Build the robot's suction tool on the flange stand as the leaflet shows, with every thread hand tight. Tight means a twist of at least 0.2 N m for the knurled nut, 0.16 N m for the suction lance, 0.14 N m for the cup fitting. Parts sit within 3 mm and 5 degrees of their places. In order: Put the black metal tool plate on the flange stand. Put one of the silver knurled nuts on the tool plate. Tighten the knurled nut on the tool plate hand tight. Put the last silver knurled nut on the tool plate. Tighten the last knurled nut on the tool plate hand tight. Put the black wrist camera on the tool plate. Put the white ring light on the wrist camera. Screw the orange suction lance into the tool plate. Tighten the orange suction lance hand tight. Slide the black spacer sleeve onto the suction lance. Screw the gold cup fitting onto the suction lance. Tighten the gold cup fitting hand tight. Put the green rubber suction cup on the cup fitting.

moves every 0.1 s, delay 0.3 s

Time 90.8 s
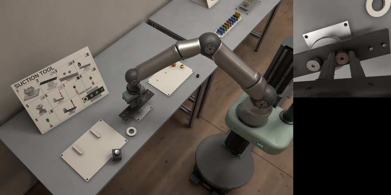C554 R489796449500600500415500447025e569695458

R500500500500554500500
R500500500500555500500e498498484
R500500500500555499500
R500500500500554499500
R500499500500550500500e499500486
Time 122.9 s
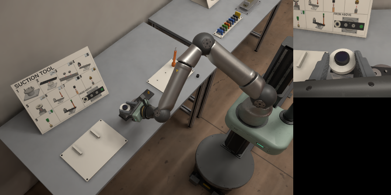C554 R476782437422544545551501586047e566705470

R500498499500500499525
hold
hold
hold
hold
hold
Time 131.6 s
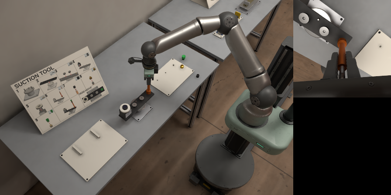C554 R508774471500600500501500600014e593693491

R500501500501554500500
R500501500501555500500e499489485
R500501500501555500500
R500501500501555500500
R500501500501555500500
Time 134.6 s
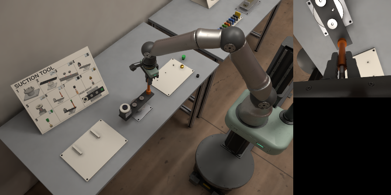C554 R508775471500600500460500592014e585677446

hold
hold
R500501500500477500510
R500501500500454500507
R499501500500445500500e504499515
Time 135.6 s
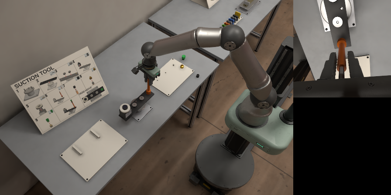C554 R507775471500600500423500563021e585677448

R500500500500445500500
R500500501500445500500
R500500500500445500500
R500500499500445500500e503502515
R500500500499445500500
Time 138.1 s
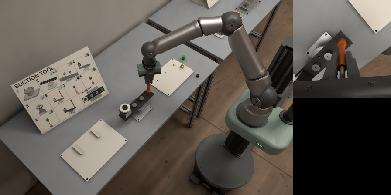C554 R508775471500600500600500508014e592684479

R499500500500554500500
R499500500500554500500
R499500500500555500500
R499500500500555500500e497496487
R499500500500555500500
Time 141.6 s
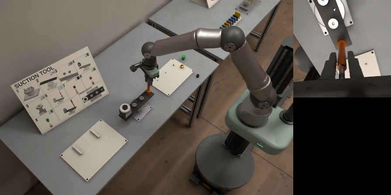C554 R508775471500600500437500578021e585677447

R500500500500446499500
R501500500500445499500
R500501500500445500500e504502516
R500500500499446500500
R500500501499446500500
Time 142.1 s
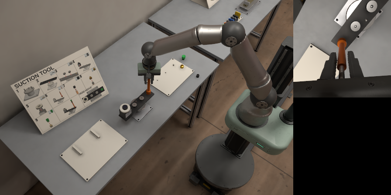C554 R507775471500600500401500485021e587677453

R500500500500445500500
R500500499500445500500
R500500500500445500500e503504516
R500500500500445500500
R500501501500446500500
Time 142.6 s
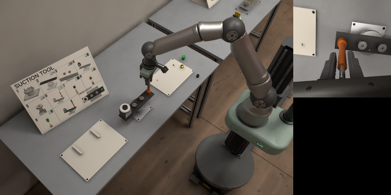C554 R508775471500600500463500407021e589678461

R500501500500446500500
R500500500500445500500e503506517
R500500500500445500500
R500500501500445500500
R500500499500445500500
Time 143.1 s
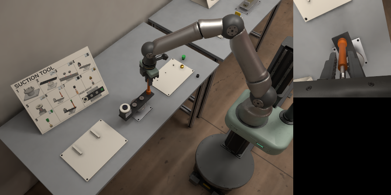C554 R508775471500600500561500421021e590680469

R500500500500446500500e502509518
R500500500500453500486
R500501500500492500500
R500501499500533500500
R500500499500551500500
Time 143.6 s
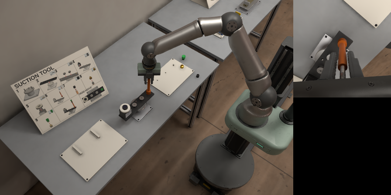C554 R507775471500600500599500512021e592684478

R500499500500555500500e498493485
R500500500500555500500
R500500500500555500500
R500500500500555500500
R500500500500554500500
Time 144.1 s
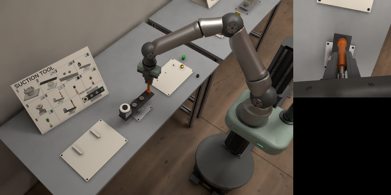C554 R508775471500600500585500447014e591682474

R500500500500554500500e497496488
R500500500500555500500
R500500500500555500500
R500500500500555500500
R500500500500555500500e497498488
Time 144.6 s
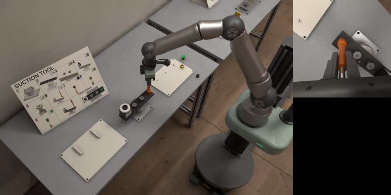C554 R508775471500600500498500400014e590679465

R500500500500555500500
R500500500500554500500
R500500500500554500500
R500500500500555500500
R500500500500555500500e497500489
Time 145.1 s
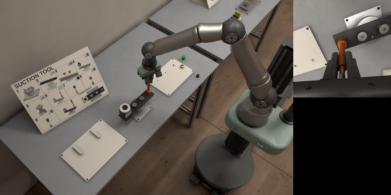C554 R508775471500600500412500452014e588677458

R500500500500555500500
R500500500500555500500
R500500500500554500500
R500500500500554500500e496500489
R500500500500555500500
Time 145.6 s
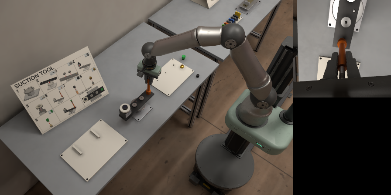C554 R508776471500600500414500551014e586677450

R500500500500551500500
R500500500500531500500
R500499500500511500500
hold
hold
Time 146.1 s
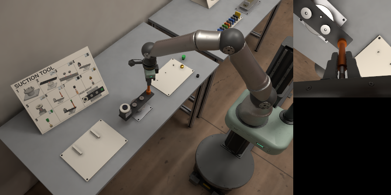C554 R508776471500600500494500600014e584677443

R500500500500477500510
R500500500500454500507e504499514
R500500500500446500500
R500499501500445500500
R500500499500445500500
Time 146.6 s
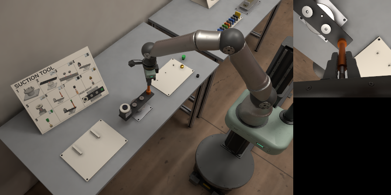C554 R508776471500600500475500597024e584677443

R500500500500445500500
R500500500500445500500e503501515
R500500500500445499500
R500500501500446499500
R500500500499446500500
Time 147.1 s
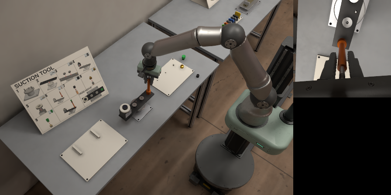C554 R508775471499600500404499526021e586676450

R500500500499445500500e504502516
R500500500500445500500
R500500500500445500500
R500500500500446500500
R500500500500446500500e503504516
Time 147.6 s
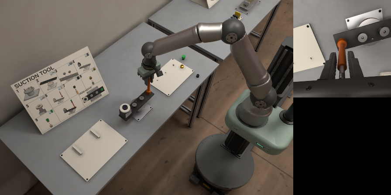C554 R508775471500600500429500430021e588677458

R500500500500445500500
R501500501500445500500
R500500500500446500500
R500500500500446500500e502506517
R500501500500445500500
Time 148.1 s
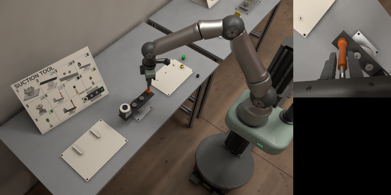C554 R508775471500600500524500403021e590679466

R500501500500445500500
R500500499500446500500
R500500500500446500500e502509518
R500500500500445499500
R500500501500445500500
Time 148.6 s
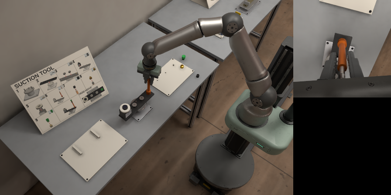C554 R508775471500600500596500472021e591682474

R500500500500453500486
R500500500500492500500
R500501500500533500500e499495492
R500501500500552500500
R500501500500555500500
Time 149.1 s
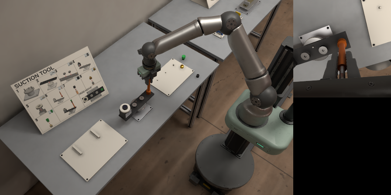C554 R508775471500600500581500558014e592687483

R500501500500555500500
R500501500500555500500
R500501500500555500500e498494486
R500501500500555500500
R500501500500555500500
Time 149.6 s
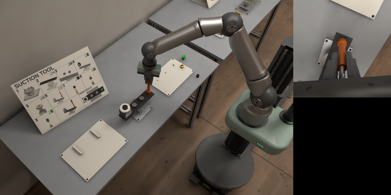C554 R508775471500600500594500466014e591682475

R500501500500555500500
R500501500500554500500e497497487
R499501500500554500500
R499501500500555500500
R499501500500555500500
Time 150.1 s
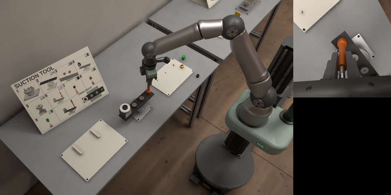C554 R508775471500600500518500402014e590679467

R500501500500555500500
R500501500500555500500e497498489
R500501500500554500500
R500501501500554500500
R500501501500555500500
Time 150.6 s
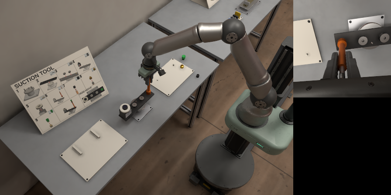C554 R508776471500600500424500435014e588677459

R500501501500555500500e497500489
R500501500500555500500
R500501501500555500500
R500501501500554500500
R500501500500554500500
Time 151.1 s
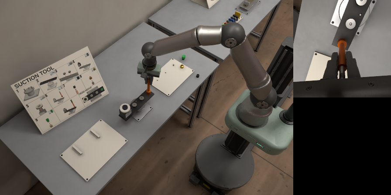C554 R508776471500600500405500532014e586677452

R500501500500555500500e496501489
R500501500500551500500
R500501500500532499500
hold
hold
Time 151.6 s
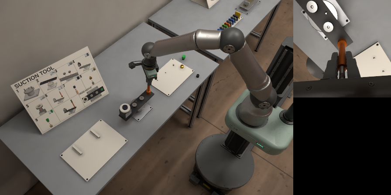C554 R508776471499600500480500598014e584677445

hold
R501501500500477500510
R501501500500454500507
R500500500500445500500e504499515
R499499500500445500500
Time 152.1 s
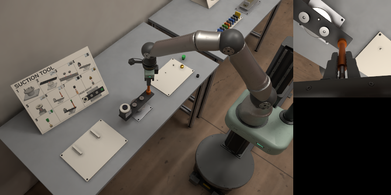C554 R507776471500600500494500600014e584677443

R500499501500445500500
R500500500500445499500
R500500500500445500500e503501515
R500500500500446500500
R501500501500446500500
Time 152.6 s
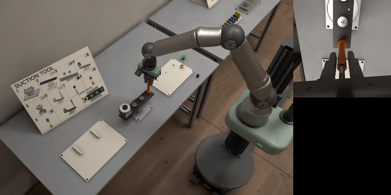C554 R508776471500600500411500546021e586677449

R500500499500445500500
R500500500500445500500e503502516
R500500500500445499500
R500500501500446499500
R499500500499446500500
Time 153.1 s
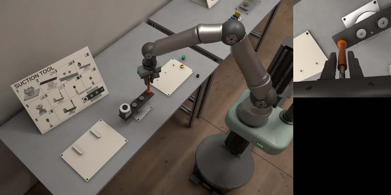C554 R508776471499600500416500446021e588677456

R500500500499445500500
R500500500500445500500e503504516
R500500499500446500500
R500500500500446500500
R500500500500445500500
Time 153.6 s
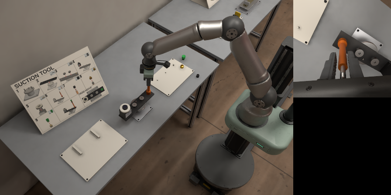C554 R508776471500600500504500400021e589679464

R500500500500445500500e503507518
R500500500500446500500
R500500500500446500500
R500500500500445500500
R500500500500445500500e502510518
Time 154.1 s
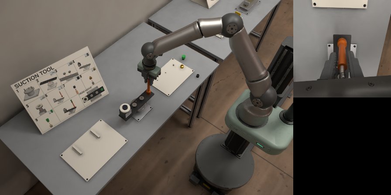C554 R508776471500600500588500453021e591681473

R500500500500446500500
R500500500500453500486
R500500500500491500500
R500501500500533500500
R500501500500552500500e498492486
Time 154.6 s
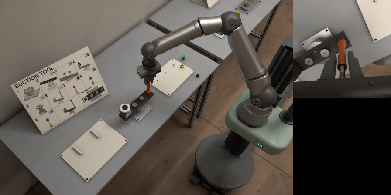C554 R508775471500600501586500551017e592686482

R500501500500555500500
R500501500500555500500
R500501500500555500500
R500501500500555500500
R500501500500555500500e497495487
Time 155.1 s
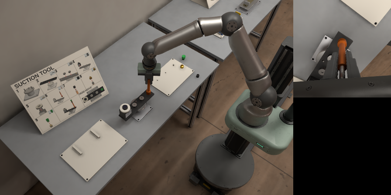C554 R508775471500600500599500486014e592684478

R499501500500554500500
R499501500500554500500
R499501500500555500500
R499501500500555500500
R499501500500555500500e498497488
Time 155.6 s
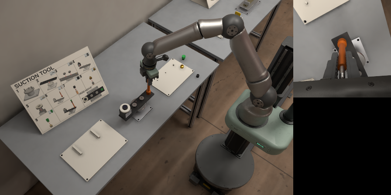C554 R508776471500600500538500408014e590680469

R499501500500554500500
R499501500500554500500
R499501500500555500500
R499501501500555500500e497499488
R500500501501555500500
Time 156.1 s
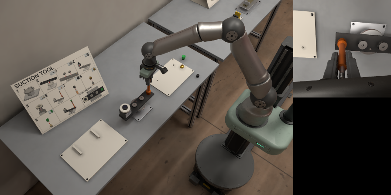C554 R508776471500600500440500420014e588678461

R500500501501555500500
R500500501500554500500
R500500501500554500500e497500489
R500500501501555500500
R500500501501555500500
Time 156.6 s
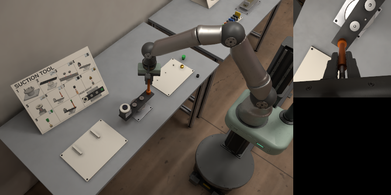C554 R508776471500600500401500512014e587677453

R500500500500551500500
R499500500500532500500
R499500500500512500500e500500500
hold
hold
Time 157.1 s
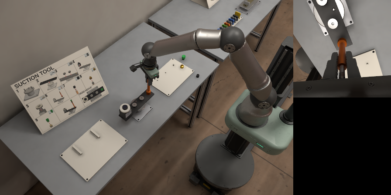C554 R508776471500600500453500588014e585677446

R500500500500500500510
R500500500500500500509
hold
hold
R500500500500496500500
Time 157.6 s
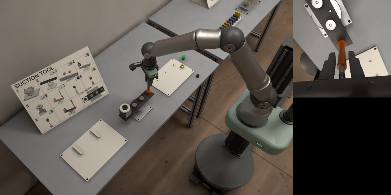C554 R508776471500600500457500591024e585677446

R500500500500478500500
R500499500500458500500
R500498500500448500500
R500498500500446500500e505499515
R500498500500446500500
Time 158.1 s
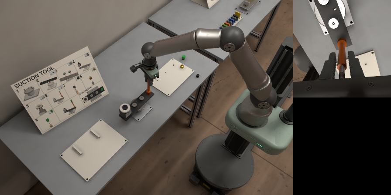C554 R508776471500600500438500578023e585677447

R500498501500447500500
R500498499500447500500
R500499500499447500500
R500499500499446499500e503502515
R500498500500446500500
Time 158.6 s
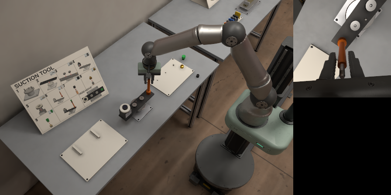C554 R508774471500600500401500488023e587676453

R500498500500447500500
R500499500500447500500
R500499500500447500500e503503515
R500498500500450500500
R500499500500469500500
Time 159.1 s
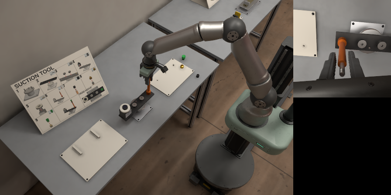C554 R508774471500600500458500409023e589677460

hold
R501500500500499500500
hold
R500498500
R500488500
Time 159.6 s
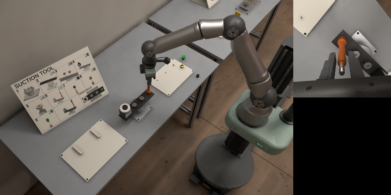C554 R508773471500600500515500401023e590678465

R500476500
R500468500
R503466502500498499500
R514472507501494495500
R526481513502489491519
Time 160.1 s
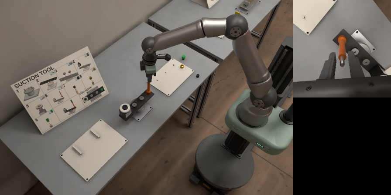C554 R508766471500600500515500401023e592677464

R532494516503487489500e510496504
R535504518503486489500
R535513519504486489500
R535518518505486489500
R536522519505486490500
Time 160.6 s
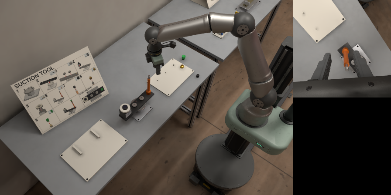C554 R519756477512599504531500405042e598673463

R536525520505486490500
R536526520506486490500
R535526520507486491500
R535526520508486491500e504499502
R534526520508486491500
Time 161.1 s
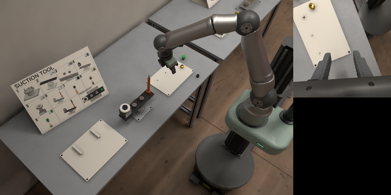C554 R539767488528594518556500417042e602671464

R534526521508486492500
R534525520508486493500
R534525520509486493500
R533526521509486494500
R533525521510486494500e494505506
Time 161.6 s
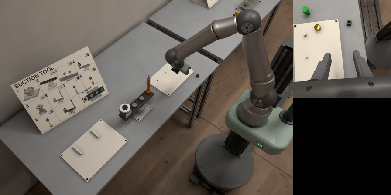C554 R558782499535585540576500435042e603671464

R533525520510487495500
R530524519510488496500
R525520516509489496500
R515512509505493498500
hold
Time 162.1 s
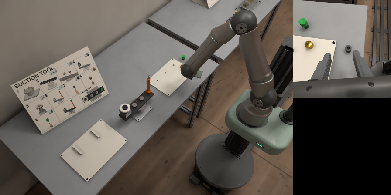C554 R577796510531572563590500456042e600673466

hold
hold
hold
hold
hold
R500501500
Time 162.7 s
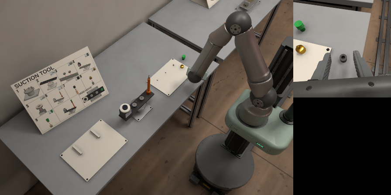C554 R582800513527567570593500464042e596676468

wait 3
R502512505
R504524510
R504524511e486519519
R504517507
R502511504
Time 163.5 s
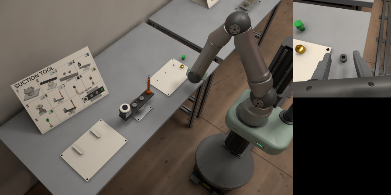C554 R583802514527567570593500464042e595677470

R501507502
hold
hold
R500500500
hold
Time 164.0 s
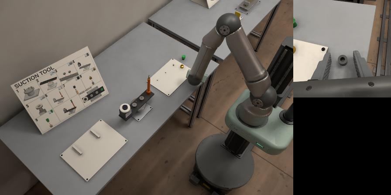C554 R584811518527567570593500464042e590684476

R500500501500500499466
hold
R500500500500500500500
hold
R499498499500500500492
R497489498500499500492
R493479496500497500500
